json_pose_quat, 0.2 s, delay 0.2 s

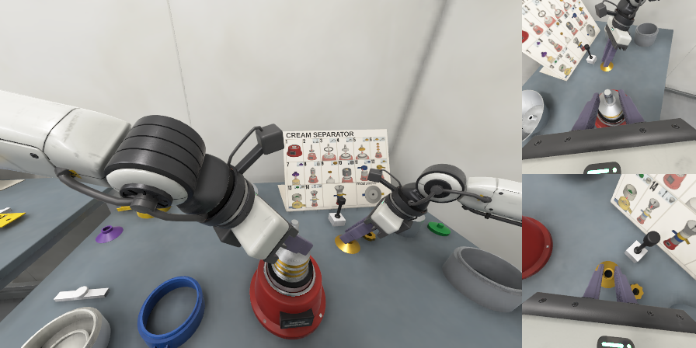R 517 -279 812, 35 29 -89, 64 -77 0, 25. L 390 -77 956, 34 -58 -74, -87 -50 -1, 46. Base. Camera 161 -5 1208, 89 -5 -46, -5 -100 0
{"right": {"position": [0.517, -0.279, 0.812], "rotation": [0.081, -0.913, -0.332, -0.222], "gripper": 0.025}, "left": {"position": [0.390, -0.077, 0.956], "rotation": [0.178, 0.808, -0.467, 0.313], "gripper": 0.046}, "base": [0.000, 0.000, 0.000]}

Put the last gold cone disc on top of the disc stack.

{"right": {"position": [0.507, -0.263, 0.859], "rotation": [0.080, -0.913, -0.332, -0.222], "gripper": 0.015}, "left": {"position": [0.385, -0.066, 0.967]}}
